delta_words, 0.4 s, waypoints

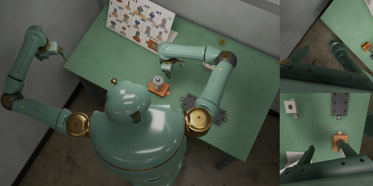R 31 1526 676, 13 99 -4, -30 0 -95, 82. L -539 1298 657, 0 100 0, 100 0 0, 110. Base. Camera 2548, -9 94 34, 100 9 0

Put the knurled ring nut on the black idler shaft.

R right 90 down 28 away 63 tipnear 1 ccw 24 tipright 11 close 24 L right 0 B500500500
